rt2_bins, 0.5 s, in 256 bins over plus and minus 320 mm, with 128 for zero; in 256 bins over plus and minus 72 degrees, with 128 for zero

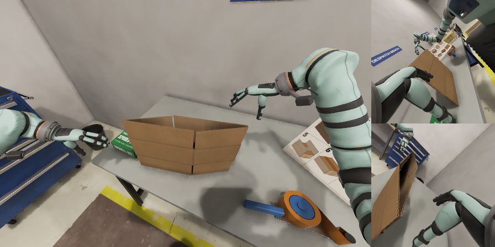R 512 -207 316, 9 13 -99, 60 78 16, 81, tips 13 -10 103, 18 89 104, 3 89 105. L 429 327 206, 5 -37 -93, -13 92 -38, 81, tips 12 11 103, 18 -89 104, 4 -90 105. Base. Head 0 33. Camera 155 1 564, 76 0 -66, 0 -100 0

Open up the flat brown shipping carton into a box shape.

0 130 97 103 136 122 189 0 128 128 128 128 128 128 128 128 128 128 127 126 128 128 128 0 128 128 128 128 128 128 128 128 128 128 128 128 128 128
